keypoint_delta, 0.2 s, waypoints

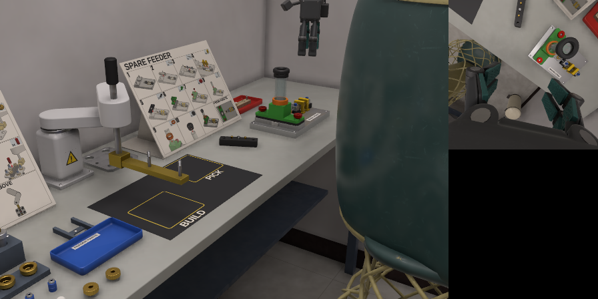R 246 306 1498, 0 100 1, 23 -1 97, 90. Base. Camera 1449, 0 38 92, 100 0 0

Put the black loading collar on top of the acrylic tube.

R501501500500499498500500498 B500500500
